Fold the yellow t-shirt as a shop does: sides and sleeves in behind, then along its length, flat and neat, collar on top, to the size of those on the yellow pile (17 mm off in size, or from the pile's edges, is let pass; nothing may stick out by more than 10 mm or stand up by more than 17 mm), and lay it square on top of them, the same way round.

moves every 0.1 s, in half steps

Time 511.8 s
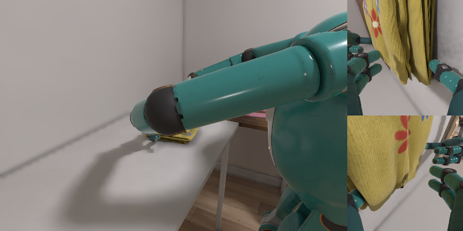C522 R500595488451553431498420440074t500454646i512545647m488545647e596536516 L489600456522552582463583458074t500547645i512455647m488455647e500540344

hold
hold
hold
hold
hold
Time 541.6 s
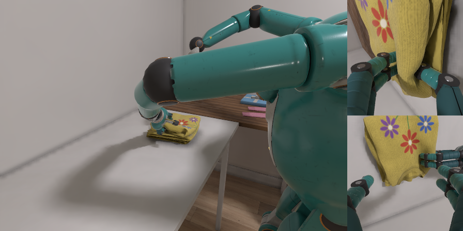C522 R512574486471592473461463416099t500441646i512558647m488558647e596490515 L493602463520561577463577448008t500513646i512487648m488489647e499529356

Lt500494499i500507499m500506499
Lt500493499i500508499m500507499
Lt500498499i500508499m500507499
Li500508499m500507499
L499498498i500504498m500509498
L497496495t500490496i500508496m500507496
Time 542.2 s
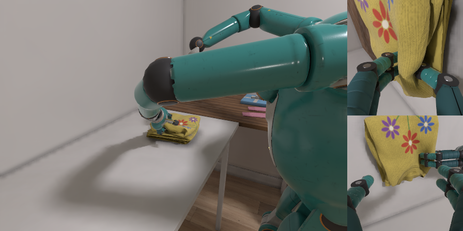C522 R512574486471592473461463416099t500441646i512558647m488558647e596490515 L493601463520561577463577448005t500515647i512492648m488493648e499529356

L494494492t500481492i500514493m500513494
L493496490t500473486i500520490m500518490
L493496490t500473485i500521489m500520489
L494498489
L494500488t500474486
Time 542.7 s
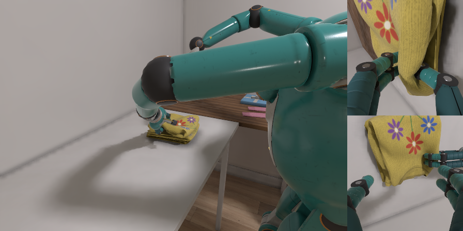C522 R512574486471592473461463416099t500441646i512558647m488558647e596490515 L491600461520561577463577448002t500512646i512492648m488493647e498528353

L494502485
L494500485
L494500489
L497500495
hold
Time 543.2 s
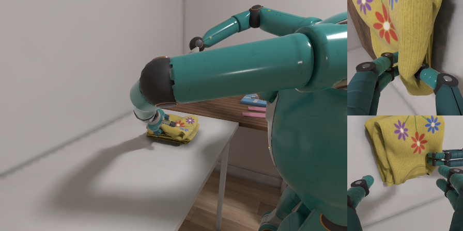C522 R512574486471592473461463416099t500441646i512558647m488558647e596490515 L490601458520561577463577448002t500512646i512492648m488493647e498529351

hold
R501502506496498502500t500501500i500499500m500499500 L501498502502500499500t500475487i500520490m500519490
R503506510496498505500t500502500i500498500m500498500 L502496504505502497500t500482491i500513493m500512493
R503510514494498505500t500505500 L504496503505502497500t500500497i500497498m500495498
R503510514494496505500t500502500i500498500m500498500 L502492499505502497500t500500499i500497499m500496499
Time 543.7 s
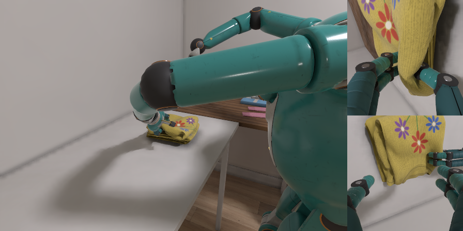C522 R512575488469590470463459416096t500443646i512556647m488557647e598493517 L491600458522559578464579451004t500512646i512491647m488492647e498530350

R502510517492496506500t500503500i500498500m500498500 L499490498508500498500t500510500i500488500m500487500
R502510517490496507500t500508501i500493501m500493501 L499488498508500498500t500506501i500492500m500491501
R503512519491496509500t500499500i500499500m500499500 L503488496505502497500t500514500i500486499m500486500
R504512516491496509500t500506500i500494500m500494500 L502486495505502497500t500503500i500496500m500496500
R503514514489496510500t500498499i500499499m500499499 L500490491505500497500t500509500i500491500m500491500
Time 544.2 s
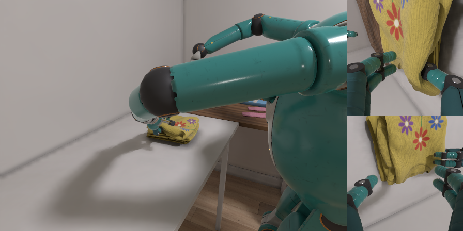C522 R513577492465586463469452418088t500448646i512553647m488553647e603499521 L491597458523554581465582455027t500523646i512479646m488479647e498532346

R504516512489496510500t500502500i500498500m500497500 L496492488505500497500t500503500i500497500m500496500
R503516510489496510500t500510500i500492500m500492500 L493492483t500511500i500489500m500488500
R501514506488496511500t500499500i500499500m500499500 L493492481504502498500t500503500i500497500m500497500
R502516504488496511500t500503500i500496500m500496500 L493492481t500509500i500490500m500490500
R503518501488496511500t500497500i500501500m500501500 L492496480502500499500t500515500i500485500m500485500
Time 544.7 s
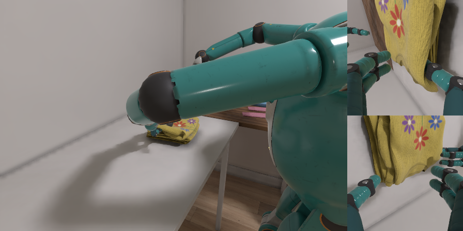C522 R513582494458577452478440423079t500451646i512547647m488547647e607508524 L489594453525550583466585459045t500532646i512470647m488469647e498534341

R504518498488496511500t500501500i500498500m500498500 L493494481t500514500m500486500
R504518498488494511500i500500499m500500499 L495496482
R505518497488494511500t500502500i500498500m500498500 L497496481
R508518498488496511500t500499499i500500499m500500499 L497498481
R509516495489496510500t500501499i500499500m500500501 L498498483
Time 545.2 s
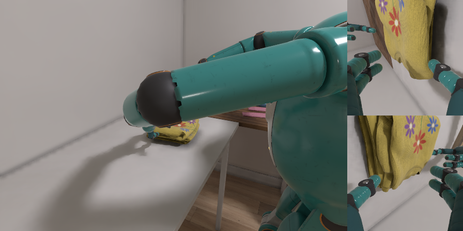C522 R514586494453566441488430430076t500452646i512546647m488546646e611518525 L488593448525550583466585459073t500545646i512456647m488456647e498533337

R509514495489496510500t500499499m500499500 L499498485
R509516495489496510500t500502500m500499500 L499500485
R509516495491496509500t500501500i500499500m500499500 L497502486
R507512496493496508500 L501500488
R507510496492498506500t500501500 L502500490
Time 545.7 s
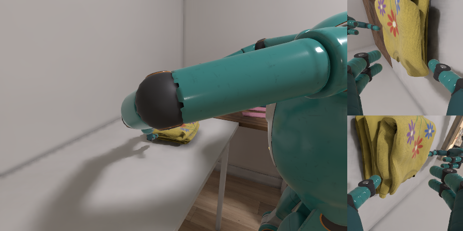C522 R517590492450557434497423436075t500453645i512545646m488545647e614526525 L487593444525550583466585459073t500546646i512456647m488456647e499532333

hold
hold
hold
hold
R499500494
R496500488499498498500
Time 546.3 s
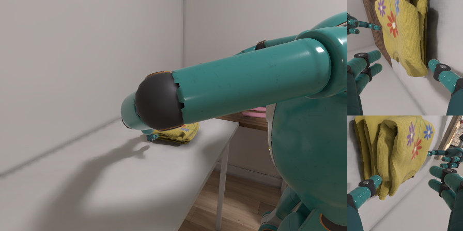C522 R517590491449554433498422438074t500454645i512545646m488545647e614528525 L487593444525550583466585459073t500546646i512456647m488456647e499532332

R497500486
R497500486499500498500t500501500i500499500m500499500
R499500485498500496500
R499500485498500496500
R498500488t500504500i500496500m500497500
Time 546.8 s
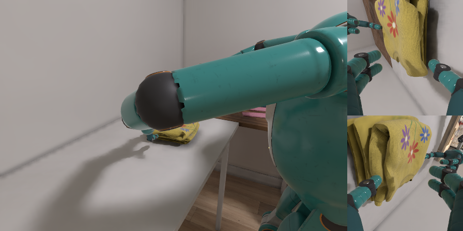C522 R516590488451555432497421439073t500454645i512544646m488545647e613527525 L487593444525550583466585459073t500546646i512456647m488456647e499532333

R496502488498500496500t500502500i500498500m500498500
R495504491t500504500i500497500m500497500
R495506496498500496500t500502500m500497500
R497512499498500496500t500504500i500497500
R497518499498500496500i500497500m500497500
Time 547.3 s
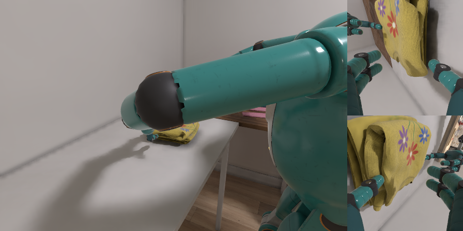C522 R515592486453555431494420440066t500458645i512541646m488541647e611528524 L487593444525550583466585459073t500546646i512456647m488456647e499532333

R496520497498500496500t500504500i500497500m500497500
R496518497500500496500t500510499i500492500m500492499
R495516496500500496500t500505500i500495500m500495500
R492512493500500496500t500505500i500492500m500492500
R492512493500500496500t500504500i500495500m500495500
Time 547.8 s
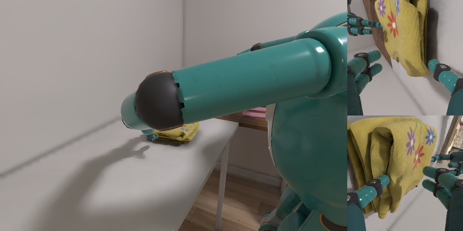C522 R514596485455556431491420441051t500466645i512534646m488534646e607531523 L487593444525550583466585459073t500546646i512456647m488456647e499532333

R493510495502502495500t500508500i500492500m500492500
R497512499502502495500t500511500i500488500m500488500
R498512505503500496500t500504500i500495500m500495500
R500512509503500496500t500504500i500495500m500495500
R500510509503500496500t500504500i500495500m500495500
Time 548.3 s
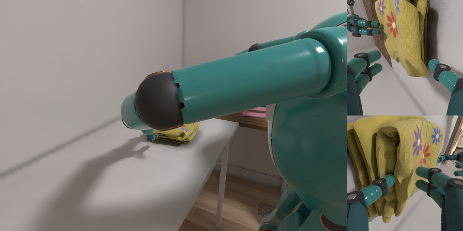C522 R513599485457559432488421439031t500476645i512524646m488524646e605531522 L487593444525550583466585459073t500546646i512456647m488456647e499532333

R500506509
R502502508t500504501i500495500m500495500
R503496505t500503501i500495500m500495500
R503492505t500504500i500495500m500495500
Rt500505500i500495500m500495500
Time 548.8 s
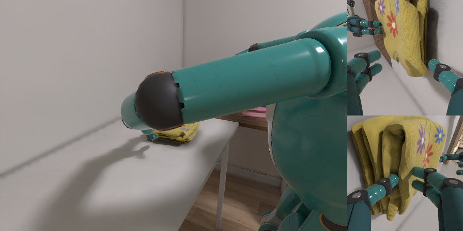C522 R514600487458560432487422439018t500482646i512517647m488517647e605531522 L487593444525550583466585459073t500546646i512456647m488456647e499532333

Rt500505500i500495500m500495500
Rt500505500i500495500m500495500
Rt500505500i500495500m500495500
Rt500505500i500495500m500495500
Rt500505500i500495500m500495500
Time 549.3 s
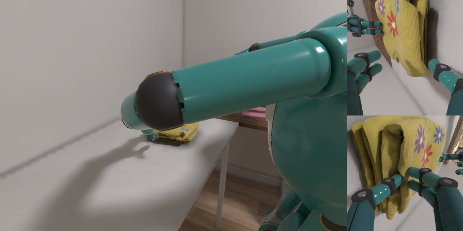C522 R514599487458560432487422439004t500489646i512510647m488510647e605531522 L487593444525550583466585459073t500546646i512456647m488456647e499532333

Rt500505500i500495500m500495500
Rt500505500i500494500m500495500
Rt500506500i500494500m500494500
Rt500507499i500493499m500493499
Rt500506497i500494497m500495498
Rt500516492i500486494m500487494
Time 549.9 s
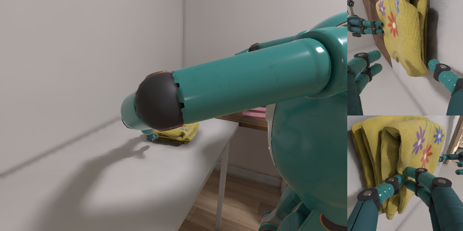C522 R514599487458560432487422439000t500492647i512506648m488506648e605531522 L487593444525550583466585459073t500546646i512456647m488456647e499532333

Rt500524486i500480490m500481490
R501500502t500527484i500478489m500479489
R503500505
R505500509
R503498510
R504498512
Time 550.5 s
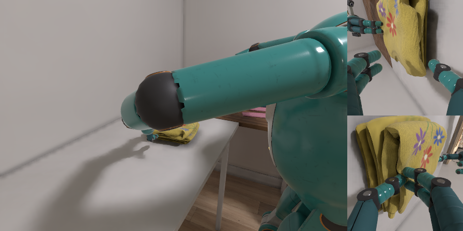C522 R514599488458560432487422439000t500493646i512504647m488505647e606531522 L487593444525550583466585459073t500546646i512456647m488456647e499532333

R506500511
R506500511
R506500511
R506500511
R507500510
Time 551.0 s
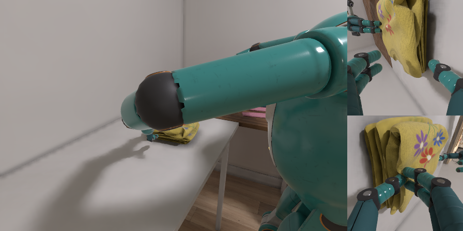C522 R516599491458560432487422439000t500493646i512504647m488505647e607530522 L487593444525550583466585459073t500546646i512456647m488456647e499532333

R506500508
R504500507
hold
hold
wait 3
R500498496t500524486i500481490m500481490 L504500498
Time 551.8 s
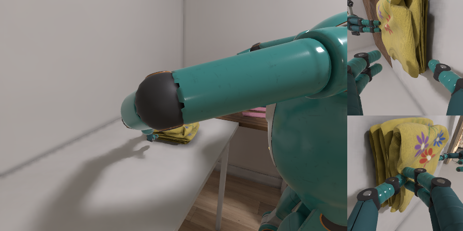C522 R517599493458560432487422439000t500493646i512504647m488505647e608530523 L487593444525550583466585459073t500546646i512456647m488456647e499532333

R499494494498500501500t500516491i500488494m500488494 L510498497
R500490496t500498497i500504498m500504498 L514498497
R503488496496500502500t500498499i500503499m500502499 L517498498498500501500
R506484499497500504500t500489499i500512499m500512499 L519498497
R511484503497500504500t500493500i500508500m500508500 L521496498498500501500
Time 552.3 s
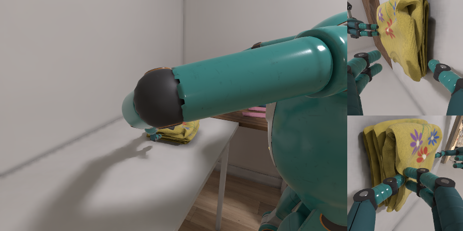C522 R517597491457558431488421440000t500491645i512507646m488507646e609529523 L491593443525551583466584459073t500546646i512456647m488456647e499530331

R513484507498500505500t500488500i500513500m500513500 L523498497
R514486509498498505500t500496501i500505501m500505501 L522498495498500501500
R513490504500498504500t500490501i500510501m500510501 L523498497498500501500
R513494502500500504500t500496500i500504500m500505500 L526498498498500501500
R516496501t500488500i500512500m500512500 L528498497
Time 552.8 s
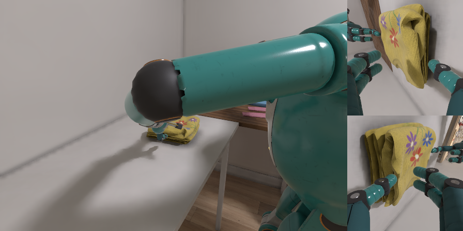C522 R521593493454556431492420441027t500477646i512522647m488522647e614528525 L498592442524552582465583457073t500546646i512456647m488456647e498527329

R518496500499500503500t500498500i500503500m500503500 L525498496498500501500
R521496501t500491500i500510500m500509500 L525500496
R521498498499498503500t500497500i500503500m500503500 L526500498498500501500i500501500
R522498495t500488500i500511500m500511500 L524500499t500499500m500501500
R524498494t500497500i500503500m500503500 L522496500t500500499m500500499
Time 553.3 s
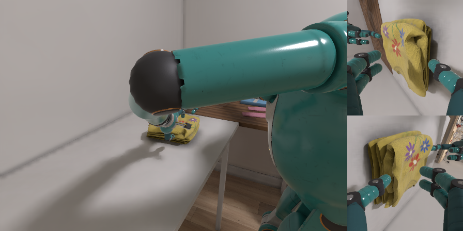C522 R526592492454555430494419441046t500468646i512531647m488531647e620527526 L504592441523553581465583456073t500545646i512456647m488456647e498524329

R521498493t500490500i500510500m500510500 L520498499t500496500i500503500m500503500
R519498493501500502500t500491500i500509500m500509500 L517500498t500500499i500501500m500500499
R517500493 L515502499t500499500m500501500
R515500494 L513500500
L509498500
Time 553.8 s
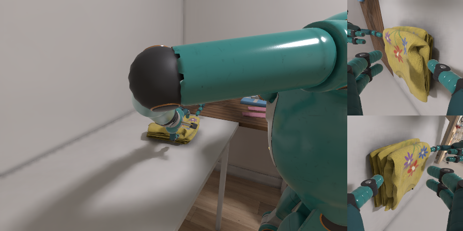C522 R531592491453554430495420441068t500456646i512542647m488542647e625526527 L509592441524553581465583456070t500544645i512457647m488457646e498522329

hold
L500500500
R500500500
hold
L500504500497500499500
L498508501
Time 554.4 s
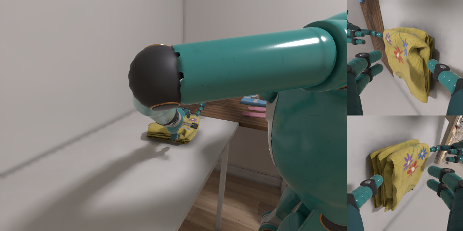C522 R532592490453554430495420441069t500456646i512542647m488542647e625525527 L509592441524554581465583456069t500544645i512457647m488457646e498522329

L499510503499500498500
L501512502
L501512502499500498500
L499510503499500498500
L500512504
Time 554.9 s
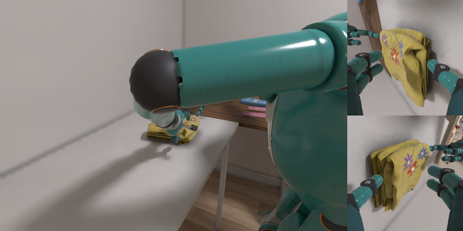C522 R532592490453554430495420441069t500456646i512542647m488542647e625525527 L509595441525554580466582455069t500544645i512457647m488457646e498524330

L500512504499500498500
L503512505
L503512505
L501510506
L502508508
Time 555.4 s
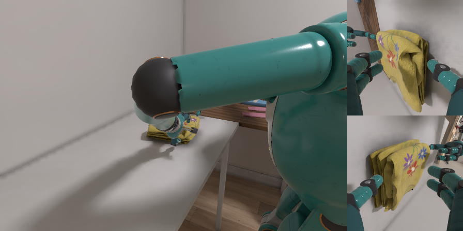C522 R532592490453554430495420441069t500456646i512542647m488542647e625525527 L510598443525554580467583454069t500544645i512457647m488457646e498527332

L506508511
L506508512499500498500t500499500i500501500m500501500
L508506516t500495500i500503500m500504500
L508504516t500497500
L506500512t500495500i500504500m500504500
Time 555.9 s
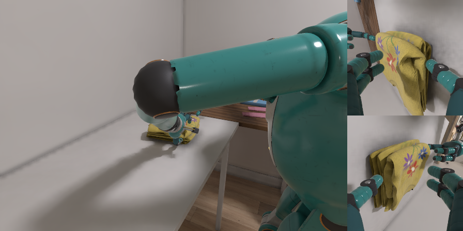C522 R532592490453554430495420441069t500456646i512542647m488542647e625525527 L512600446526554580468583454064t500541645i512459647m488460646e498528336

L504496507m500503500
L501490502498498501500t500496500i500503500m500503500
L501488502496498502500t500490498i500508499m500508499
L500494504495500503500t500495500i500507500m500505500
L501506506495500503500t500492500i500508500m500508500
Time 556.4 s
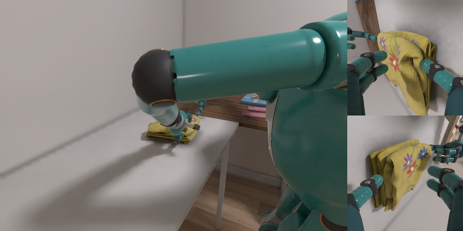C522 R532592490453554430495420441069t500456646i512542647m488542647e625525527 L512598448524557579467581452049t500533644i512466646m488467646e497524339

R500500500 L500510504495498503500t500490501i500511501m500511501
L498510501t500489500i500512500m500511500
L499506498496500502500t500489500i500512500m500511500
L498508496496500500500t500498499i500503499m500502499
L498506496t500489497i500508498m500509498
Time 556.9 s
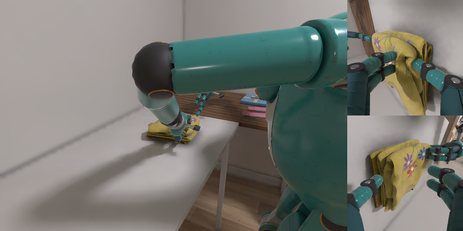C522 R532592490453554430495420441069t500456646i512542647m488542647e625525527 L512600448523560577466579449025t500521645i512479647m488479646e497522342

L497508495498500501500t500481492i500514495m500515495
L496506493t500477491i500518494m500518494
L496506493498500501500m500514495
Lt500488495i500511496m500511496
Li500511496m500512496
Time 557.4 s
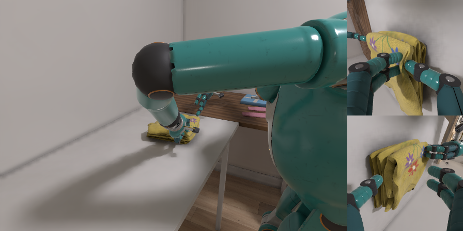C522 R532592490453554430495420441069t500456646i512542647m488542647e625525527 L511602446523561576466578448002t500508641i512489644m488489644e497522342

Lt500487494i500512496
hold
Li500512495m500512495
Lt500486493i500513495m500513495
hold
L500496500
L501492502t500485493
L502492504m500513495
L503494505
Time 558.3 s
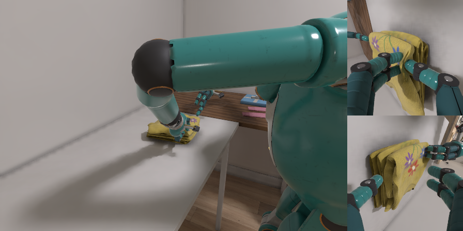C522 R532592490453554430495420441069t500456646i512542647m488542647e625525527 L512601447523561576466578448001t500508642i512490645m488489645e496521342

L505498506t500485492i500514494m500514494
L505500506t500484492
L504500507
L505500509
L505502509
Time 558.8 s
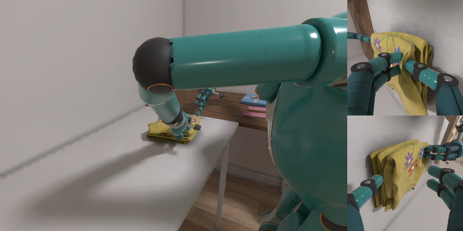C522 R532592490453554430495420441069t500456646i512542647m488542647e625525527 L513600449523561576466578448001t500508643i512489645m488489645e496520344

L505504506i500515494
Lm500515494
hold
hold
Lt500483491
hold
Li500515493
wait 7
R499502498
R500506496499500498500
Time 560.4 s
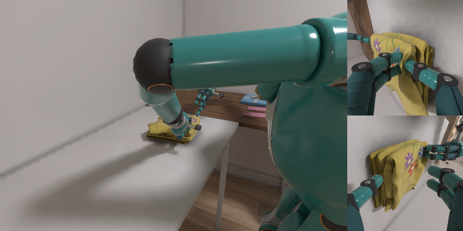C522 R531592490453554430495420441069t500456646i512542647m488542647e625525527 L513601449523561576466578448001t500508643i512490645m488490645e496520345

R499508494498500496500
R499508494t500501500
R498508492499500498500
R500508491498500496500i500499500m500499500
R498508492498500496500
